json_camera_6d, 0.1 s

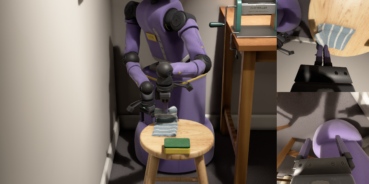R 45 143 2133, 3 92 40, -66 -28 70, 68. L 111 70 1807, 5 87 50, -9 50 -86, 3. Camera 1302, -3 -92 -39
{"right": {"position": [0.045, 0.143, 2.133], "rotation": [-0.749, 0.286, -0.598, -0.662, -0.279, 0.696], "gripper": 0.068}, "left": {"position": [0.111, 0.070, 1.807], "rotation": [0.995, -0.003, -0.102, -0.087, 0.501, -0.861], "gripper": 0.003}}

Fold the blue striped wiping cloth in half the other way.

{"right": {"position": [0.045, 0.143, 2.133], "rotation": [-0.749, 0.285, -0.598, -0.662, -0.279, 0.696], "gripper": 0.068}, "left": {"position": [0.107, 0.090, 1.784], "rotation": [0.994, 0.003, -0.109, -0.095, 0.519, -0.850], "gripper": 0.000}}
